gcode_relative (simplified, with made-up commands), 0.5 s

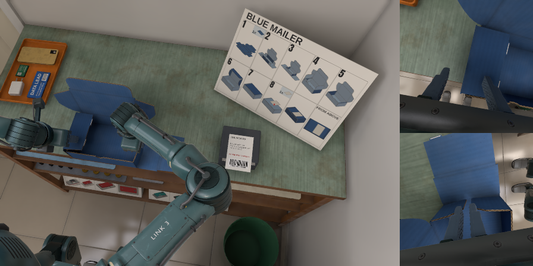R 487 -158 65, 9 1 -100, -99 -4 -9, 12. L 444 67 91, 34 1 -94, 4 -100 0, 60. Base. Camera 156 -402 984, 40 7 -92, 19 -98 1

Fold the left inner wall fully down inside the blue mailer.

T1 G91 G1 X0.0 Y0.0 Z0.0 A0.0 B0.0 C0.0 S13.4
T2 G91 G1 X1.8 Y-5.8 Z-11.3 A0.0 B0.0 C0.0 S60.0
